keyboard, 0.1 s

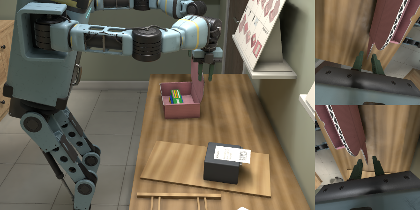R 182 569 1339, -4 100 0, 100 4 6, 30. L 162 570 1635, -4 100 0, -100 -4 -7, 25. Base. Camera 770, -1 46 89, 100 1 0

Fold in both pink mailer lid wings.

R> f4 x6 L> a1 f4 x3
